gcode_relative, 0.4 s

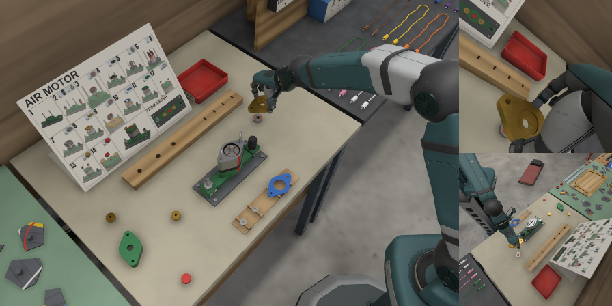R 392 -529 131, 0 -4 -100, 53 -85 3, 34, tips 16 12 125, 15 78 125, 7 45 63. Base. Camera 514 238 964, -2 -58 -82, -100 3 0

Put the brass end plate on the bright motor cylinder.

G91 G1 X40.6 Y68.8 Z43.8 A-1.3 B0.3 C8.0 S19.3
